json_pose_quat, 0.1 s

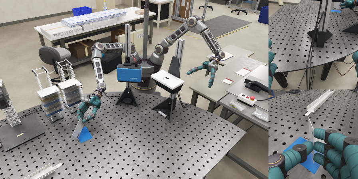R 1089 -470 103, 88 -31 -37, -33 -94 0, 0, tips 0 -13 230, 37 11 233, 0 11 233, -37 11 233. L 580 549 250, 68 -63 -38, -67 -74 4, 202, tips 0 120 232, 37 -117 234, 0 -117 234, -37 -117 234. Camera 2254 53 1276, -81 -7 -58, -8 100 0
{"right": {"position": [1.089, -0.470, 0.103], "rotation": [0.095, 0.817, -0.137, 0.553], "gripper": 0.000, "thumb": [0.000, -0.013, 0.230], "index": [0.037, 0.011, 0.233], "middle": [0.000, 0.011, 0.233], "ring": [-0.037, 0.011, 0.233]}, "left": {"position": [0.580, 0.549, 0.250], "rotation": [0.217, 0.778, -0.287, 0.515], "gripper": 0.202, "thumb": [0.000, 0.120, 0.232], "index": [0.037, -0.117, 0.234], "middle": [0.000, -0.117, 0.234], "ring": [-0.037, -0.117, 0.234]}}

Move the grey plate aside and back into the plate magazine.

{"right": {"position": [1.076, -0.458, 0.102], "rotation": [0.087, 0.822, -0.130, 0.547], "thumb": [0.000, 0.005, 0.222], "index": [0.037, -0.003, 0.228], "middle": [0.000, -0.003, 0.227], "ring": [-0.037, -0.003, 0.227]}, "left": {"position": [0.581, 0.549, 0.250], "rotation": [0.217, 0.778, -0.288, 0.515]}}
